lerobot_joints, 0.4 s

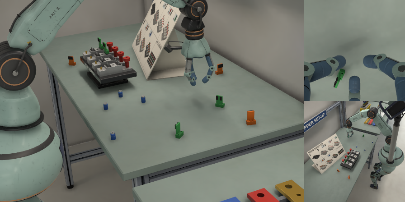R joints 1 33 87 0 51 -31, 558 -13 86, 4 0 -100, 87 49 4, 31, tips 0 -23 146, 20 12 147, -20 12 147. Torso joints 285. Base. Camera -128 -1337 724, 33 84 -43, 92 -39 -6
{"j1.pos": 1.4, "j2.pos": 32.9, "j3.pos": 86.5, "j4.pos": 0.4, "j5.pos": 50.8, "j6.pos": -30.8, "grip.pos": 22, "thumb_x.pos": 0.0, "thumb_y.pos": -23.0, "thumb_z.pos": 146.2, "index_x.pos": 20.3, "index_y.pos": 11.7, "index_z.pos": 146.6, "middle_x.pos": -20.3, "middle_y.pos": 12.1, "middle_z.pos": 146.9, "t1.pos": 285.1, "forward.pos": 0.0, "left.pos": 0.0, "turn_left.pos": 0.0}

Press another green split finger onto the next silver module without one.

{"j1.pos": 7.8, "j2.pos": 41.2, "j3.pos": 73.5, "j4.pos": 1.4, "j5.pos": 57.7, "j6.pos": -43.9, "grip.pos": 22, "thumb_x.pos": 0.0, "thumb_y.pos": -22.9, "thumb_z.pos": 146.1, "index_x.pos": 20.5, "index_y.pos": 11.0, "index_z.pos": 146.3, "middle_x.pos": -20.3, "middle_y.pos": 12.2, "middle_z.pos": 146.9, "t1.pos": 285.0, "forward.pos": 0.1, "left.pos": 0.2, "turn_left.pos": 0.0}
